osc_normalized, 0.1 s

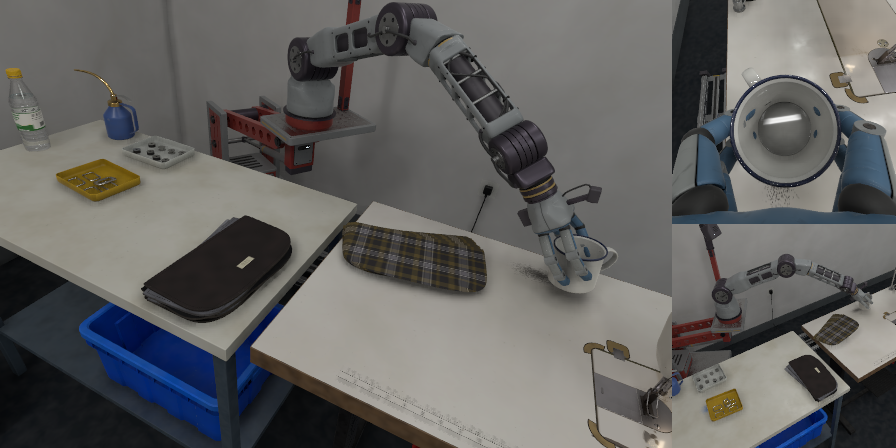R 1222 33 104, 64 26 -72, 38 -92 0, 65, tips 18 -40 146, 18 41 147, -18 44 146, -18 -43 146. Base. Camera 1428 -722 549, -65 52 -55, 57 82 10

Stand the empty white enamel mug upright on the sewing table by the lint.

[0.000, 0.002, -0.039, 0.000, 0.000, 0.000, 0.21, 0.000, 0.000, 0.000, 0.000, 0.000, 0.000, 0.000, 0.000, 0.000, 0.000, 0.000, 0.000, 0.000, 0.000, 0.000]
